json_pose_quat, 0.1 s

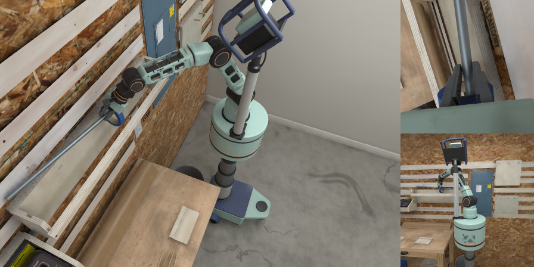R 510 570 725, 49 48 -73, 86 -12 50, 18. Camera -110 1159 1642, 18 -59 -79, -93 -36 5
{"arm": {"position": [0.510, 0.570, 0.725], "rotation": [0.005, 0.650, 0.665, 0.368], "gripper": 0.018}}

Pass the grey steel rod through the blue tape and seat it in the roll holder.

{"arm": {"position": [0.507, 0.569, 0.746], "rotation": [0.007, 0.659, 0.653, 0.373], "gripper": 0.000}}
